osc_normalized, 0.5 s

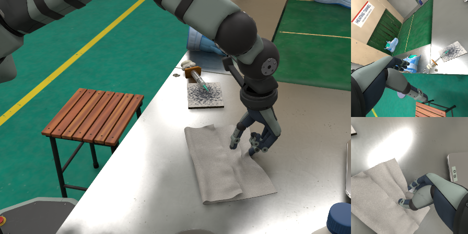R 492 -439 23, -51 13 -85, 82 -21 -52, 18, tips 13 18 105, 12 61 106, 6 37 63, -9 34 55. L 434 -49 235, 0 0 -100, -100 0 0, 81, tips 13 10 103, 18 -89 104, 3 -89 105, -11 -90 102. Camera 130 -946 543, 32 75 -58, 90 -43 -5

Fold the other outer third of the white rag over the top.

[-0.018, 0.003, 0.010, 0.023, 0.090, 0.000, 0.54, 0.000, 0.000, 0.000, 0.006, 0.004, -0.004, 0.000, 0.000, 0.000, 0.000, 0.000, 0.000, 0.000, 0.000, 0.000, 0.000, 0.000, 0.000, -1.00, 0.000, 0.000, 0.000, 0.000, 0.000, 0.000, 0.000, 0.000, 0.000, 0.000, 0.000, 0.000]
